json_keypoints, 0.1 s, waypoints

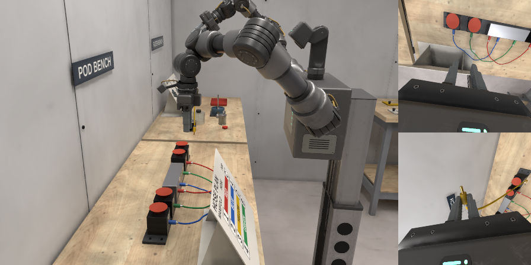R 588 -415 644, 76 28 -58, -54 -22 -81, 13. L 507 295 376, 0 0 -100, -2 -100 0, 28. Base. Camera 323 1368 733, 13 -94 -33, -99 -13 0
{"right": {"points": [496.3, -449.2, 713.6, 596.7, -411.6, 657.2, 578.6, -419.0, 630.0]}, "left": {"points": [507.4, 294.9, 495.6, 506.7, 270.8, 375.6, 507.7, 319.1, 375.6]}, "base": [0.0, 0.0, 0.000]}

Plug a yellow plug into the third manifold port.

{"right": {"points": [493.2, -455.6, 713.8, 584.6, -410.3, 649.8, 574.2, -416.6, 633.6]}, "left": {"points": [506.6, 295.0, 495.7, 506.9, 270.7, 375.7, 507.4, 319.1, 375.7]}}
